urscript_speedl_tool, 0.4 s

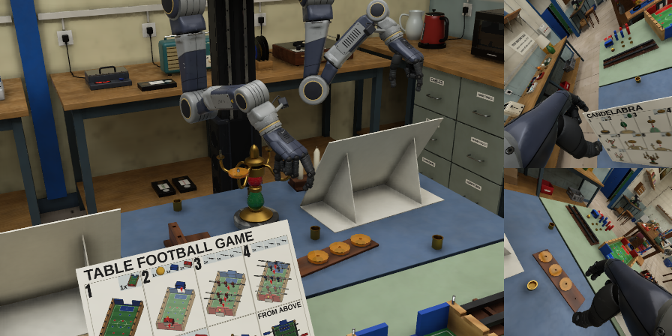R 87 591 1315, -1 100 1, 80 1 -60, 74, tips 15 2 124, 23 91 126, 6 91 125, -10 40 66, -21 39 60. L 452 444 1667, 0 100 -1, -77 0 64, 43, tips 15 -7 124, 15 -87 126, 6 -44 74, -10 -40 66, -21 -39 60. Base. Camera 811, -1 39 92, 100 3 0

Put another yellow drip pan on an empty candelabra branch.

speedl(in_tool([0.008, 0.127, 0.191, 0.00, -0.01, -0.42]), a=5) # right
rq_move(59) # right
set_thumb([0.000, 0.000, 0.000]) # right
set_index([0.000, 0.000, 0.000]) # right
set_middle([0.000, 0.000, 0.000]) # right
set_ring([0.000, 0.000, 0.000]) # right
set_little([0.000, 0.000, 0.000]) # right
speedl(in_tool([0.000, 0.000, 0.000, 0.00, 0.00, 0.00]), a=5) # left
rq_move(141) # left
set_thumb([0.000, 0.000, 0.000]) # left
set_index([0.000, 0.000, 0.000]) # left
set_middle([0.000, 0.000, 0.000]) # left
set_ring([0.000, 0.000, 0.000]) # left
set_little([0.000, 0.000, 0.000]) # left
set_base([0.000, 0.000, 0.000])
